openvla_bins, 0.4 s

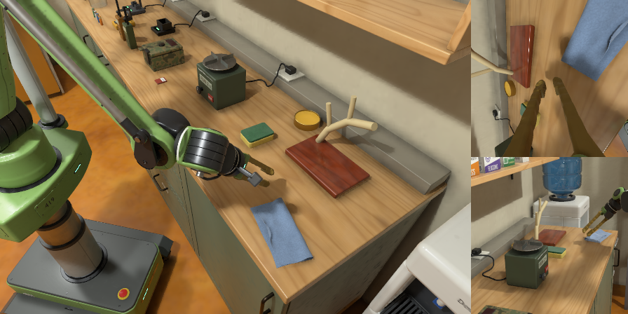R 80 52 825, 54 25 80, -38 92 -3, 16. Camera 685, 0 -71 -70

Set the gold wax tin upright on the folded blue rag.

139 96 162 94 85 111 41
